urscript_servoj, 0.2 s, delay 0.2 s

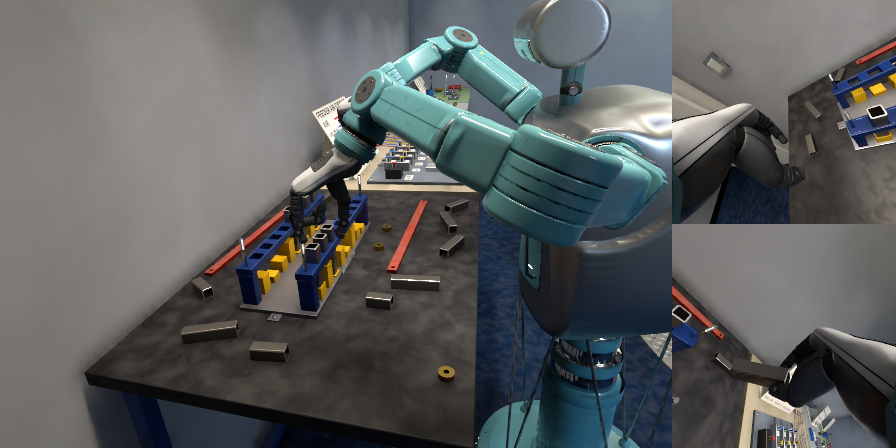R joints 145 31 -122 106 -113 98 -98, 571 -280 262, 8 -51 -85, 87 -38 31, 9, tips 14 29 124, 15 63 125, 7 45 63. L joints 133 61 -100 116 -104 89 -106, 520 301 222, 0 0 -100, -94 -35 0, 28, tips 15 -17 125, 15 -76 126, 6 -44 74. Torso joints 229. Base. Camera 339 900 502, 23 -89 -39, -97 -21 -8
servoj([2.5255, 0.5480, -2.1237, 1.8431, -1.9753, 1.7024, -1.7177]) # right
rq_move(230) # right
set_thumb([0.014, 0.029, 0.124]) # right
set_index([0.015, 0.063, 0.125]) # right
set_middle([0.007, 0.045, 0.063]) # right
servoj([2.3229, 1.0572, -1.7501, 2.0224, -1.8191, 1.5536, -1.8571]) # left
rq_move(180) # left
set_thumb([0.015, -0.017, 0.125]) # left
set_index([0.015, -0.076, 0.126]) # left
set_middle([0.006, -0.044, 0.074]) # left
set_torso([0.229])
set_base([0.000, 0.000, 0.0000])

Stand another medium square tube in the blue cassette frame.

servoj([2.5312, 0.5579, -2.1235, 1.8584, -1.9839, 1.6992, -1.7129]) # right
rq_move(255) # right
set_thumb([0.018, 0.059, 0.111]) # right
set_index([0.021, 0.035, 0.112]) # right
servoj([2.3256, 1.0572, -1.7483, 2.0269, -1.8167, 1.5567, -1.8539]) # left
set_thumb([0.016, -0.016, 0.125]) # left
set_index([0.015, -0.076, 0.125]) # left
set_base([0.044, 0.097, 0.1545])
